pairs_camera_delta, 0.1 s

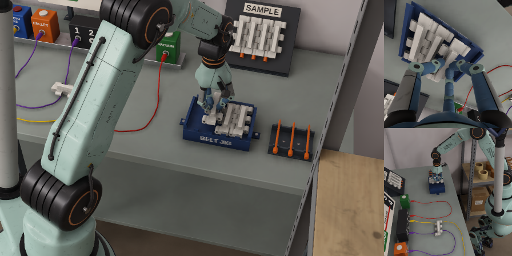R 58 -63 1431, 2 70 72, -98 -13 16, 7, tips 0 -15 146, 6 7 143, -6 7 143. Base. Camera 1054, 4 -71 -70

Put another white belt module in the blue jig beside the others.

position x=-1 y=+3 z=+2 rotation rx=-0.3 ry=+0.3 rz=+0.1 grip=-7 thumb thumb_x=+0 thumb_y=+16 thumb_z=-8 index index_x=-11 index_y=-10 index_z=-8 middle middle_x=+11 middle_y=-10 middle_z=-9 | base forward=+0 left=+0 turn_left=+0.0
